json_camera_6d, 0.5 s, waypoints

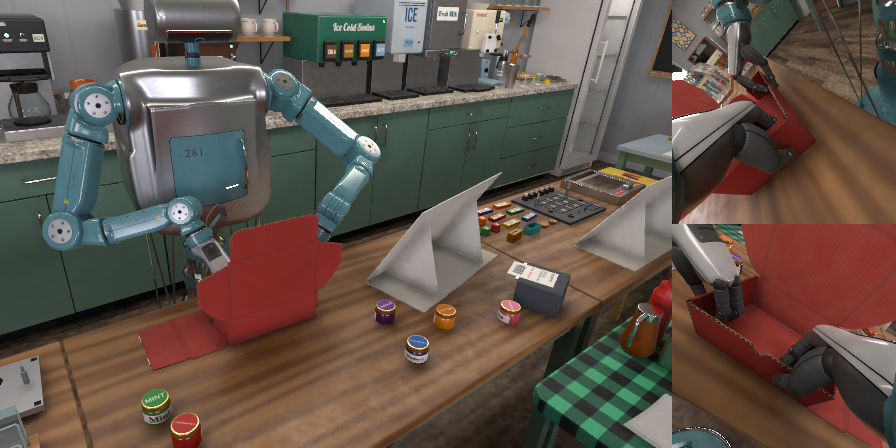R -261 159 1160, 13 77 63, 57 46 -68, 0, tips 14 39 123, 20 51 125, 3 52 124. L -110 152 1219, -4 90 43, 85 -20 49, 3, tips 16 -41 122, 21 -59 123, 4 -60 122. Base. Camera 706, 4 -90 -44
{"right": {"position": [-0.261, 0.159, 1.160], "rotation": [0.808, -0.450, 0.381, 0.575, 0.457, -0.679], "gripper": 0.000, "thumb": [0.014, 0.039, 0.123], "index": [0.020, 0.051, 0.125], "middle": [0.003, 0.052, 0.124]}, "left": {"position": [-0.110, 0.152, 1.219], "rotation": [-0.531, -0.382, 0.756, 0.846, -0.200, 0.494], "gripper": 0.003, "thumb": [0.016, -0.041, 0.122], "index": [0.021, -0.059, 0.123], "middle": [0.004, -0.060, 0.122]}, "base": [0.000, 0.000, 0.000]}

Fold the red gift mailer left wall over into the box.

{"right": {"position": [-0.262, 0.163, 1.164], "rotation": [0.808, -0.447, 0.383, 0.576, 0.467, -0.671], "gripper": 0.000, "thumb": [0.018, 0.066, 0.110], "index": [0.019, 0.031, 0.116], "middle": [0.004, 0.048, 0.122]}, "left": {"position": [-0.111, 0.162, 1.222], "rotation": [-0.530, -0.387, 0.755, 0.847, -0.203, 0.491], "gripper": 0.000, "thumb": [0.016, -0.046, 0.120], "index": [0.021, -0.056, 0.122], "middle": [0.004, -0.059, 0.122]}, "base": [0.000, 0.000, 0.000]}
